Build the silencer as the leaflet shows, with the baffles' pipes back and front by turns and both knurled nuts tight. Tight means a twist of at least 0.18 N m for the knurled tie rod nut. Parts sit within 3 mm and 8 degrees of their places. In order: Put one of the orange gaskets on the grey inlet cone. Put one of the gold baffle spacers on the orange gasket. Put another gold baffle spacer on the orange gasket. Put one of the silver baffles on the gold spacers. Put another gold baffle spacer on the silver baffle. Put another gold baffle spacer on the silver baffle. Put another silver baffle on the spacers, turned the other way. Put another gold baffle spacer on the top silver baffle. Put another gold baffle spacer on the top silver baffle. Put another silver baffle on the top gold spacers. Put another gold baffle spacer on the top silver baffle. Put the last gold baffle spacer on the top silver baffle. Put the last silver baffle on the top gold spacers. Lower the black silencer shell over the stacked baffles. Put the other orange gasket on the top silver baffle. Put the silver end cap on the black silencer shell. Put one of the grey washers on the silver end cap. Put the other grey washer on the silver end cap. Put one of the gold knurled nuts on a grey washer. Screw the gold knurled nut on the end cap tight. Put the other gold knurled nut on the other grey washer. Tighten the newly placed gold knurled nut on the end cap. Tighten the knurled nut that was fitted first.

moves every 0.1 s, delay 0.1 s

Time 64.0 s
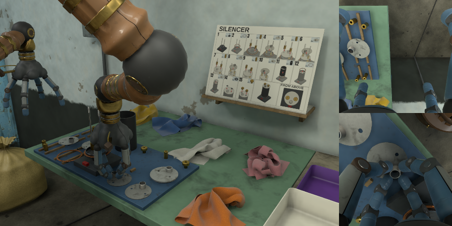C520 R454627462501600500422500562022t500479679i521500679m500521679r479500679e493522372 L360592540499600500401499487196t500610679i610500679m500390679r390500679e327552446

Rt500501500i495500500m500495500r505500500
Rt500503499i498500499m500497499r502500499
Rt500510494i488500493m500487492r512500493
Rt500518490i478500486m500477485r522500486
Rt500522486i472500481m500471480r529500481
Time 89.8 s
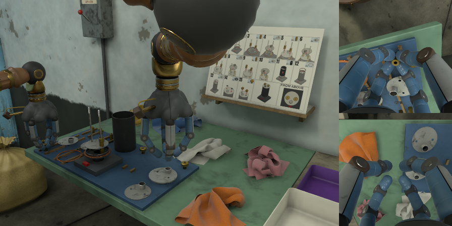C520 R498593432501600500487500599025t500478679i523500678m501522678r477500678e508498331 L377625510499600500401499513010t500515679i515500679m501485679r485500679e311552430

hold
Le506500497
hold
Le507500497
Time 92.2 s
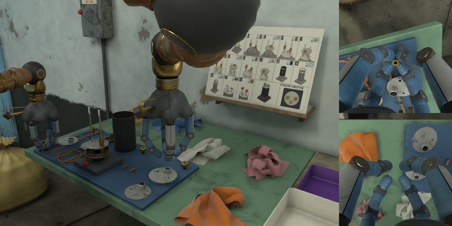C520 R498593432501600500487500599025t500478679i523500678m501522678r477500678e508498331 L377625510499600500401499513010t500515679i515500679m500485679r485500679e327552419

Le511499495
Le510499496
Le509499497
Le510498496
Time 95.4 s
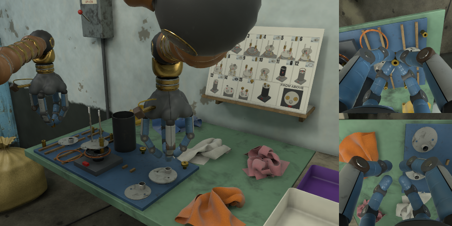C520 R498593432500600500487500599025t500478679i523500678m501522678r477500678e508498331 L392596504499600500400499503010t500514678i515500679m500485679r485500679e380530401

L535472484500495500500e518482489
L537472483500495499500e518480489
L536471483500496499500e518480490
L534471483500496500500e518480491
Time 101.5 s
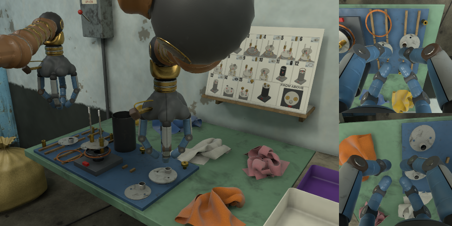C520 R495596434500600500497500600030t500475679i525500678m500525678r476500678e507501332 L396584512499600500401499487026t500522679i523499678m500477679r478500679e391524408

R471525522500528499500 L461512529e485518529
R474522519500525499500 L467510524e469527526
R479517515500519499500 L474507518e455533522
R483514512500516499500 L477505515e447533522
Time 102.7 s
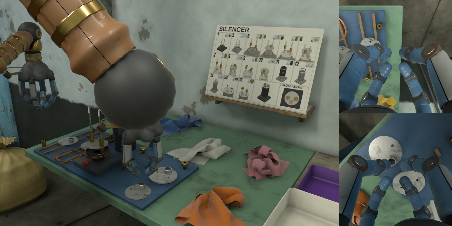C520 R478615448501600499554500584030t500475679i525500678m500525678r476500678e487526346 L369592532499600500401499487026t500522679i523499678m500477679r477500679e346550434

hold
R498508496
R498517493500499500500
R499519494
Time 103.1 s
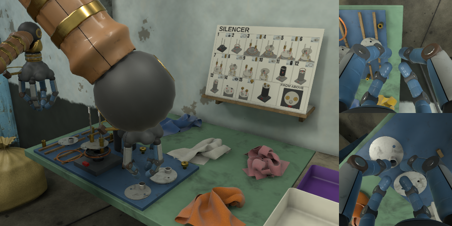C520 R478617447501600500554500584030t500475679i525500678m500525678r476500678e487527345 L369592532499600500401499487026t500522679i523499678m500477679r477500679e347550434

R499516498500499500500
R499515499
R498513500
R498507500
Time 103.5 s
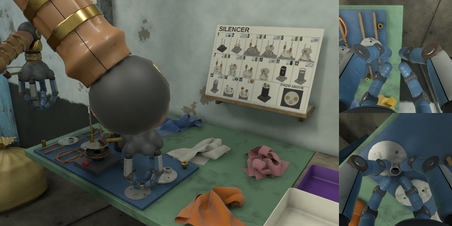C520 R478625446500600499553500585030t500475679i525500678m500525678r476500678e485528346 L369592532499600500401499487026t500522679i523499678m500477679r477500679e347550434

hold
R499499499
hold
hold
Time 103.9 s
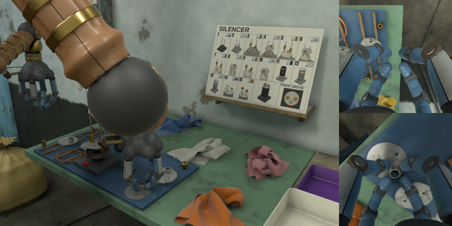C520 R478627446500600499553500585030t500475679i525500678m500525678r476500678e484529346 L369592532499600500401499487026t500522679i523499678m500477679r477500679e347550434

hold
Rt500505500i496500500m500496500r504500500
hold
Rt500505500i496500500r504500500
Rt500505500i495500500m500496500r505500500
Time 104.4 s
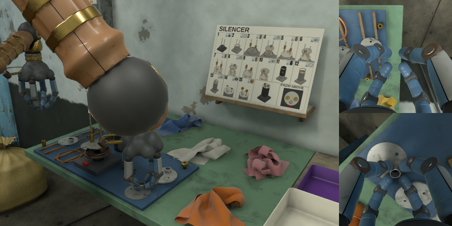C520 R478627446500600499553500585023t500480679i522500679m500522678r478500679e484529346 L369592532499600500401499487026t500522679i523499678m500477679r477500679e347550434

Rt500505500m500496500
Rt500499500i495500500m500496500r505500500
Rt500504498i495500498m500495498r505500498
Rt500511493i485500491m500485491r516500491
Rt500519489i475500483m500476484r525500483
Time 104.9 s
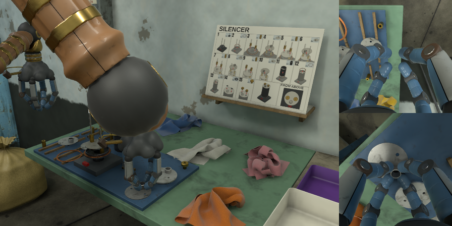C520 R478627446500600499553500585019t500481679i519500680m500520679r481500680e484529346 L369592532499600500401499487026t500522679i523499678m500477679r477500679e347550434

Rt500520488i472500481m500473482r528500481
Ri473500482r527500482
Rt500518489
Rm501474483
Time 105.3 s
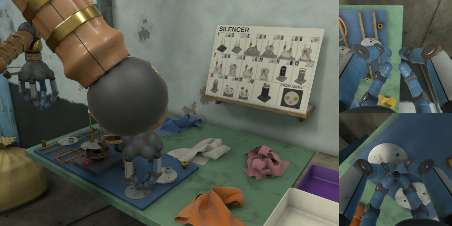C520 R478627446500600499553500585015t500484678i517500678m499518678r483499678e484529346 L369592532499600500401499487026t500522679i523499678m500477679r477500679e347550434

hold
hold
R499488499
R498476499500498500500
R497467501500486500500e521482502
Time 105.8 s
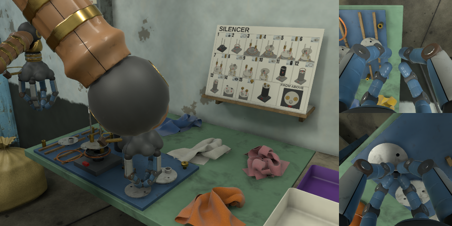C520 R478624446501600500552500585015t500484678i517500678m500518678r483499678e485528345 L369592532499600500401499487026t500522679i523499678m500477679r477500679e347550434

R494463504500472500500
R488460508500462500500
R480460513500457500500
R474462517499455500500
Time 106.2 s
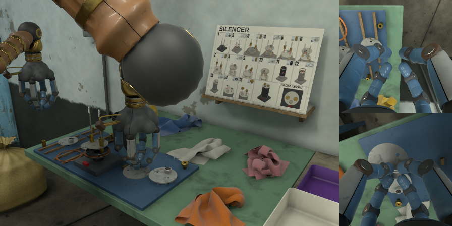C520 R474608448501600500510499599015t500484678i517500678m500518678r483499678e496518348 L370592532499600500401499487026t500522679i523499678m500477679r477500679e347550434

R470464521499455501500
R469466523499456501500
R469466523500456500500r526502482e520467549
R469465522500455500500
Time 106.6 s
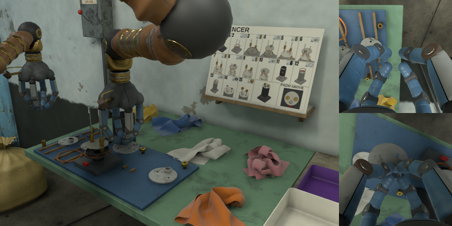C520 R464594456501600500453500588015t500484678i517500678m500518678r483499678e508505364 L369592532499600500401499487026t500522679i523499678m500477679r477500679e347550434

R470465522500456501500
R469465522500456501500
R468465522500456500500
R468465522500456500500
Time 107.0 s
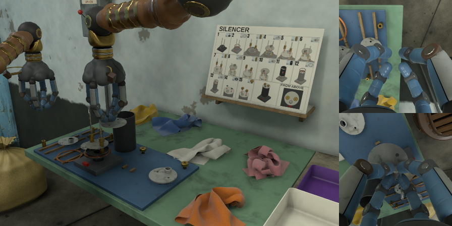C520 R449577467501600501405500530015t500484678i517500678m500518678r483500678e514490385 L369592532499600500401499487026t500522679i523499678m500477679r477500679e346550434

R470466521500455500500e498464547
R473471520500455501500e495465543
R476479518499456501500
R482496514500457500500
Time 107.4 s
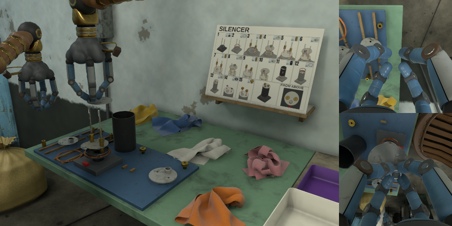C520 R437564476500600501407500463015t500484678i517500678m500518678r483500678e512474406 L369592532499600500401499487026t500522679i523499678m500477679r477500679e346550434

R488512509501460500500
R494521503500472501500i473501482r526500483
R498522499500485500500 L500499498
R500513498501494500500
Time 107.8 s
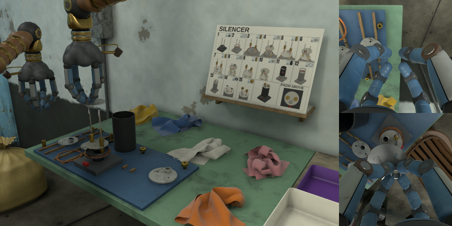C520 R432570480500600500436500423014t500484678i517499678m501518678r484501678e509470416 L369592532499600500401499487026t500522679i523499678m500477679r477500679e346550434

hold
R500499499
Ri473503482m499474483r525499483
hold
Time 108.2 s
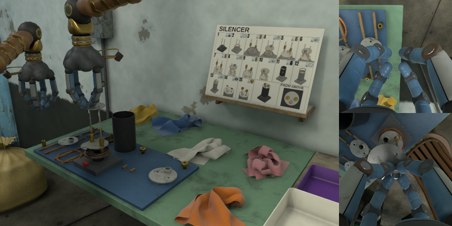C520 R432572480500600500439500421014t500484678i517499678m501518678r484501678e508472416 L369592532499600500401499487026t500522679i523499678m500477679r477500679e347550434

hold
hold
hold
hold
R499500499500503500500
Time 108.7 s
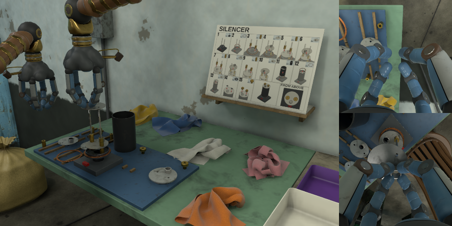C520 R433572480500600501439500421014t500484678i517500678m500518678r483500678e508472416 L369592532499600500401499487026t500522679i523499678m500477679r477500679e347550434

R499501500500505499500
R499502500500504499500
R498502499
R499503498
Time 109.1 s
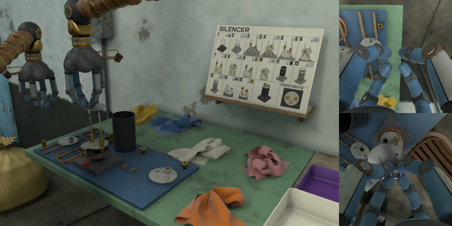C520 R432573480500600500435501424014t500484678i517500678m500518678r483500678e508473416 L369592532499600500401499487026t500522679i523499678m500477679r477500679e347550434

R499503498
R499504499m499474483r526498483
R499504499e499500502
hold
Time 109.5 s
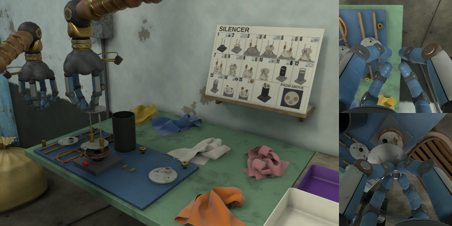C520 R432575480500600500435500424014t500484678i517500678m500518678r483500678e507474416 L369592532499600500401499487026t500522679i523499678m500477679r477500679e347550434

hold
hold
R500509499499497499500
R500520500499496498500
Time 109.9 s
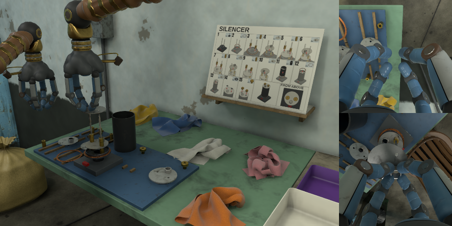C520 R432576480501600500435501424014t500484678i517500678m500518678r483500678e507474416 L369592532499600500401499487026t500522679i523499678m500477679r477500679e347550434

R500528500499497498500
R500531499
R500534498
R501532499
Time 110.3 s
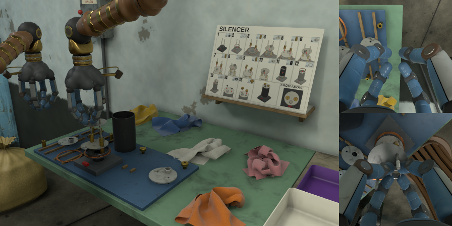C520 R432589480502600498438500422015t500484678i517500678m499518678r483499678e504479418 L369592532499600500401499487026t500522679i523499678m500477679r477500679e347550434

R500525498e493511502
R500515499501500499500
R500507499
hold
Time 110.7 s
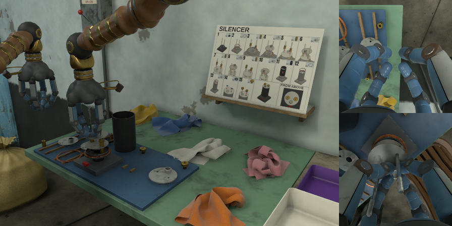C520 R432599480503600499438501421014t500484678i517500678m499518678r483499678e501484419 L369592532499600500401499487026t500522679i523499678m500477679r477500679e347550434

hold
hold
hold
L500500498
L500502498
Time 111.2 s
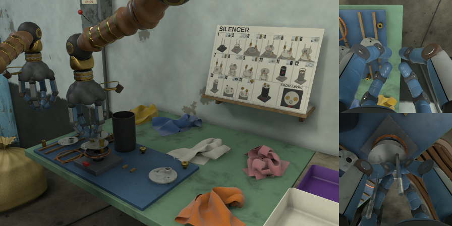C520 R433599480503600499438501421015t500484678i517500678m499518678r483499678e501485419 L369592532499600500401499487026t500522679i523499678m500477679r477500679e347550434

L500503498500501500500e494502504
Ri473502481r525500483 L500504497499502500500e489503506
L501505497499502500500e488503506
L501506498499502499500e487502505
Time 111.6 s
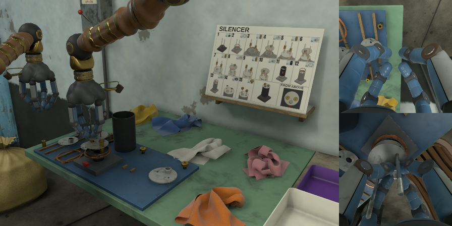C520 R433599480503600499438501421015t500484678i517500678m499518678r483499678e501485419 L370594532499600500401499488026t500522679i523499678m500477679r477500679e344551435

L501507497499502499500e484503506
L501508497499503499500e481503507
L501509497499503499500e480503508
L501509497499503499500e478502510
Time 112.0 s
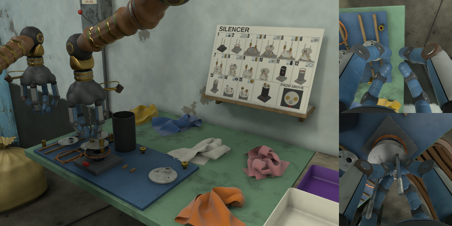C520 R433599480503600499438501421014t500484678i517500678m499518678r483499678e501485418 L371597532500600498400500492026t500522679i523499678m500477679r477500679e337552437

L501509497499503499500e475502512
L501508498499503499500
L500508499498503499500
Ri473501482m502474483r526500483 L500507500498503499500
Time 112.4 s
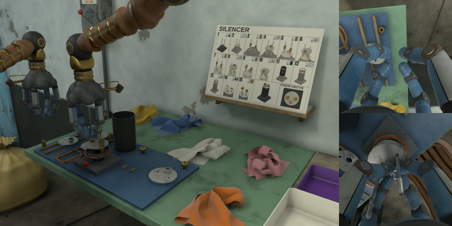C520 R433599480503600499438501421014t500484678i517500678m499518678r483499678e501485418 L372601531500600497400500497026t500522679i523499678m500477679r478500679e329553441

L500507501498504499500
L501505501498503499500
L501503503498502499500e475494528
L503501505498502500500e474492533
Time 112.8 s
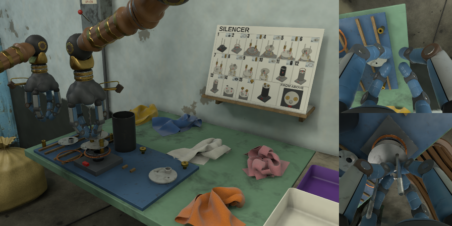C520 R433599480503600499438501421015t500484678i517500678m499518678r483499678e501485418 L372604532500600494400500501026t500522679i523499678m500477679r478500679e317552450

L504500507498501500500e477490536
L506498508498499500500e481489536
L508495510499498500500e485488537
L511493512500497501500e490487537
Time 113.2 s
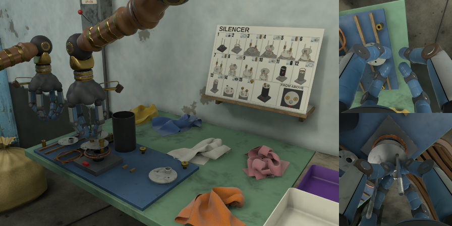C520 R433599480503600499438501421015t500484678i517500678m499518678r483499678e501485418 L374605535499600490400499502026t500522679i523499678m500477679r477500679e307548464

L513491512500495501500e495486537
L516489512501494501500e499485535
L519488512502493501500e503485533
L521487511502493500500e506486531
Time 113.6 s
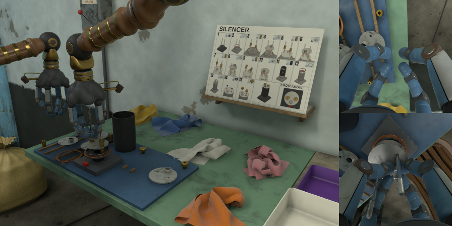C520 R433599480503600499438501421015t500484678i517500678m499518678r483499678e501485419 L380602541497599490400496496026t500522679i523499678m500477679r477500679e304542479

L522487511502493500500e509486529
L523486510503492500500e511486527
L525485509503492500500e513486526
L525485508503493500500e514486525
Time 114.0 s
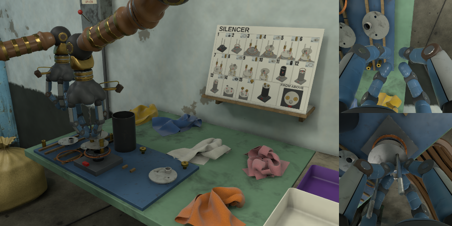C520 R433599480503600499438501421015t500484678i517500678m499518678r483499678e501485419 L390596547496600493401495484026t500522679i523499678m500477679r477500679e307536491

L526485506502493499500e515487522
L525484505502494499500e515487520
Rt500517490r526501483 L524485503502494499500e515487519
L523485502502495499500e515488516
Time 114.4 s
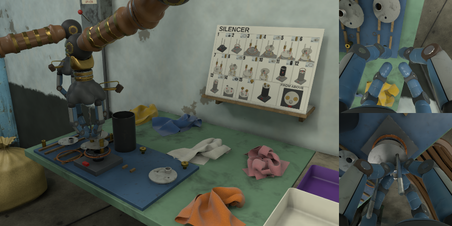C520 R433599480503600499438501421015t500484678i517500678m499518678r483499678e501485419 L401590551497600496404496473026t500522679i523499678m500477679r477500679e313531501

L522486502502495499500e515489514
L520487501502496499500e514490513
L518489500502496499500e512491511
L515490499501497498500e511492509
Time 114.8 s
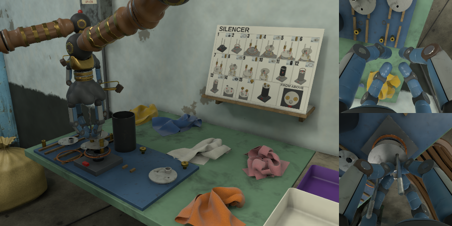C520 R433599480503600499438501421015t500484678i517500678m499518678r483500678e501485419 L411584552497600498406497466026t500522679i523499678m500477679r477500679e319526507

L512491500501498498500e509493508
L510493499501498499500e509494506
L507495498e508496505
L503497499e505497503
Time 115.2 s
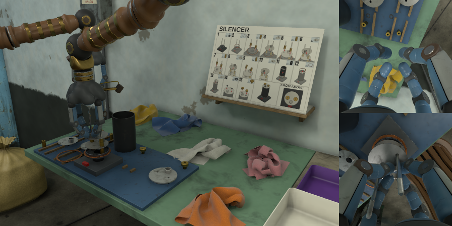C520 R433599480503600499438501421015t500484678i517500678m499518678r483500678e501485418 L417581553499600500407499462026t500522679i523499678m500477679r477500679e322524509

Le503498502
L500499499
hold
hold
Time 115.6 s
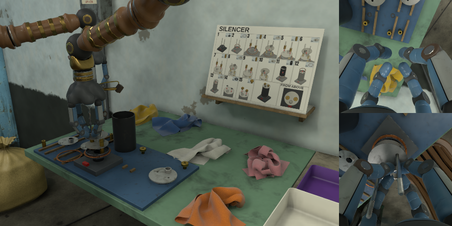C520 R433599480503600499438501421015t500484678i517500678m499518678r483500678e501485418 L417581553499600500408499462026t500522679i523499678m500477679r477500679e323523510

hold
hold
L500499498
L501498497
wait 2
Ri475501484m501475484r525501484
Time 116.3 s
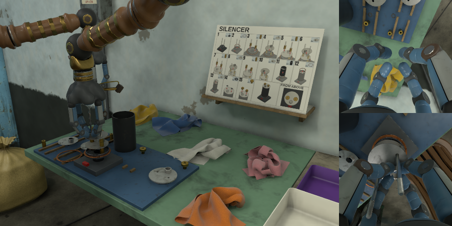C520 R433599480503600499438501421015t500484678i517500678m499518678r483500678e501485418 L418580552499600500407499462026t500522679i523499678m500477679r477500679e323523510

Rt500508496i487500493m501487493r513501493
Rt500499500i499500500m500499500r501500500
Ri501500500m500501500r499500500
Rt500499500i501500500m500501500r499500500
Rt500499499i501500499m500502499r498500499
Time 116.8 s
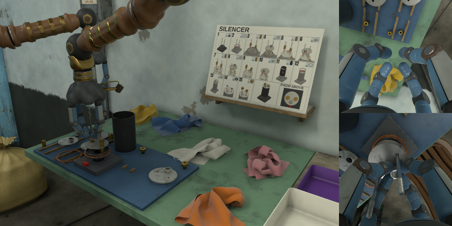C520 R433599480503600499438501421019t500482679i519500679m499520678r481500679e501485418 L418580552499600500407499462026t500522679i523499678m500477679r477500679e323523510

Rt500497499i502500499m500503499r497500499
Rt500494500i505500500m500505500r495500500
hold
Rm500502501
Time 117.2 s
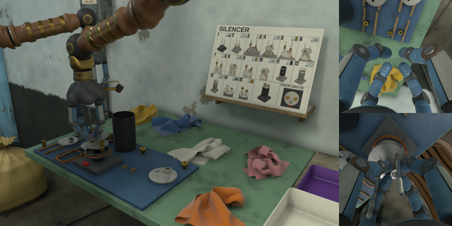C520 R433599480503600499438501421027t500477678i522500678m499524678r477500678e501485418 L418580552499600500407499462026t500522679i523499678m500477679r477500679e323523510

hold
R500490498
R499475498
R499461499
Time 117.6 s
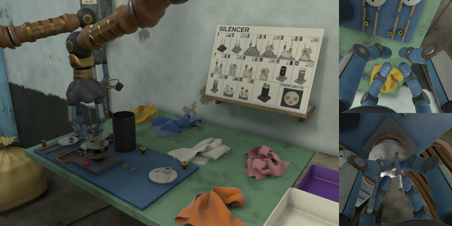C520 R433596480503600499438501422030t500475679i524500679m499525679r475500679e501484418 L418580552499600500407499462026t500522679i523499678m500477679r477500679e323523510

R500454499
R502451498500505500500
R504452496500513500500e512479494
R515468487500524500500e515489481
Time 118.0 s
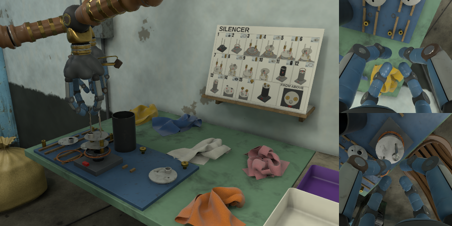C520 R433576480503600500434502425030t500475679i524500679m499525679r475500679e506475417 L418580552499600500407499462026t500522679i523499678m500477679r477500679e323523510

R529490477500533501500e519504462
R538505469501537501500e520514449
R541510466501538500500e518516444
R541510467501538500500e514515444
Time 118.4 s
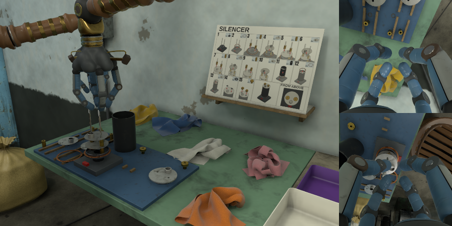C520 R446572470502600500406502466030t500475679i524500679m499525679r475500679e514475402 L418580552499600500407499462026t500522679i523499678m500477679r477500679e323524510

R539511469500537500500 L499499499
R539512471500536500500
R540512471500536500500
R540512470500537500500 L500508499
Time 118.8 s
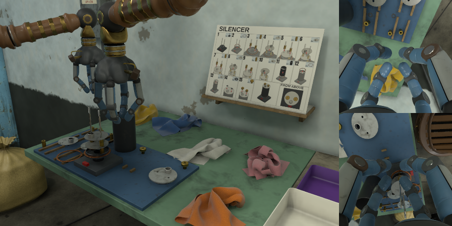C520 R464577457501600500402501521030t500475679i524500679m499525679r475500679e519481377 L418580552499600500407499462026t500522679i523499678m500477679r477500679e323524510

R539512469501537500500 L503521498
R539512469501536499500 L505533496500499500500
R539511469500536499500 L506541496
R540511469500537500500 L506546496e510505493
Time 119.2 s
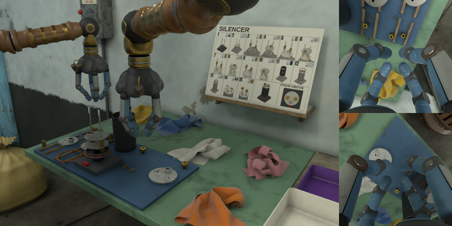C520 R482583444501600500429500570030t500475679i524500679m499525679r475500679e517488351 L420591551499600499408499461026t500522679i523499678m500477679r478500679e325525508

R540513470500537500500 L506548498e512503494
R532517476500534500500 L504543499e512503494
R518521485500529500500 L502533499e510503495
R508517492500520499500 L500520499e506502497
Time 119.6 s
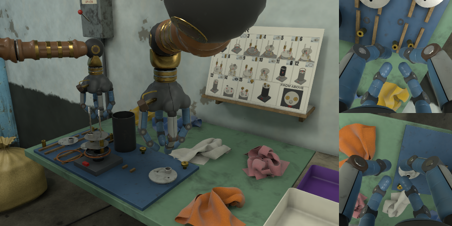C520 R497590433500600500475500597030t500475679i524500679m499525679r475500679e510495332 L423611551498600499408498461026t500522679i523499678m500477679r477500679e330527505

R501507497 L499508500
hold
hold
R499499500500500500500
